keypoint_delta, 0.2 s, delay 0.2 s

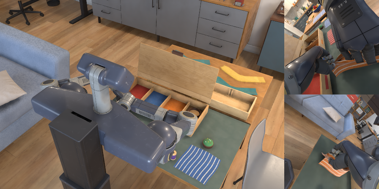R -174 1139 1066, -2 100 0, -78 -1 62, 2, tips 16 43 121, 21 58 124, 4 61 124, -12 58 122, -28 60 109. L -106 1136 1169, 1 100 -1, -89 1 45, 0, tips 16 -42 122, 20 -57 125, 4 -57 124, -12 -54 122, -28 -56 109. Base. Camera 1207, 0 66 75, 100 0 0

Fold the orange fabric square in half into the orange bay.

R502472499496501502503501496t500502500i500499500m500498500r500498500l500499500 L501473501499501499499501499t500495499i500505499m500501500r500500500l500500500 B500500500
